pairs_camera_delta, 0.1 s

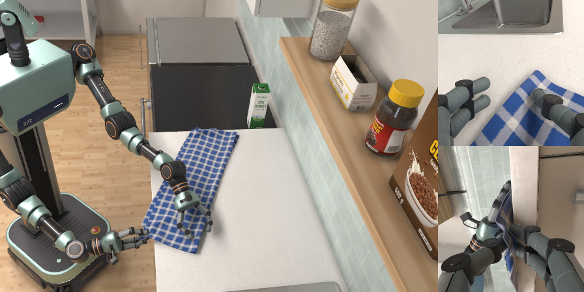R -260 310 1523, 96 -23 12, 8 70 71, 0, tips 0 -9 146, 12 6 148, -12 6 148. L -69 296 1508, 40 89 -22, -91 36 -23, 48, tips 0 33 145, 12 -32 147, -12 -32 147. Camera 2194, 9 -73 -68

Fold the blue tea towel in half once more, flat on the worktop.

R: position x=+0 y=+0 z=+0 rotation rx=-0.1 ry=-0.1 rz=+0.1 thumb thumb_x=+0 thumb_y=+20 thumb_z=-10 index index_x=+0 index_y=-16 index_z=-7 middle middle_x=+0 middle_y=-16 middle_z=-7 | L: position x=-1 y=+9 z=+8 rotation rx=+0.0 ry=+0.2 rz=-0.2 grip=+1 thumb thumb_x=+0 thumb_y=+0 thumb_z=+0 index index_x=+0 index_y=+0 index_z=+0 middle middle_x=+0 middle_y=+0 middle_z=+0
